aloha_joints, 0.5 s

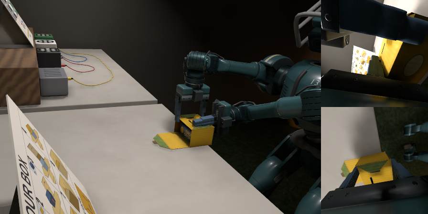R joints 95 19 -80 72 91 -102 -37, 540 -91 65, 0 0 -100, -100 0 0, 89. L joints 102 8 -117 107 11 -93 -153, 556 -13 79, 100 0 -8, -8 1 -100, 0. Torso joints 253. Base. Camera 1059 760 474, -40 -85 -36, -92 39 9
[1.775, 0.143, -2.036, 1.873, 0.195, -1.618, -2.672, 0.00, 1.659, 0.340, -1.399, 1.258, 1.586, -1.785, -0.646, 0.80, 0.253, 0.000, 0.000, 0.000]

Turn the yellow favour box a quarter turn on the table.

[1.782, 0.149, -2.036, 1.884, 0.202, -1.618, -2.677, 0.02, 1.661, 0.338, -1.398, 1.256, 1.588, -1.789, -0.646, 0.79, 0.252, 0.000, 0.000, 0.000]
